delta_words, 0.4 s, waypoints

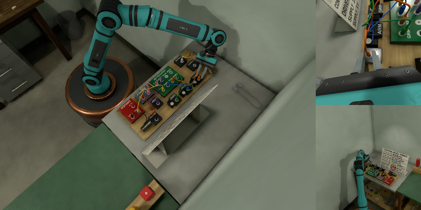R 176 972 643, -34 74 -57, -86 0 51, 21. Camera 1019, -6 90 43, 100 7 0

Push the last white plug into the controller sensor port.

R right 11 up 67 away 16 tipnear 1 cw 4 tipright 6
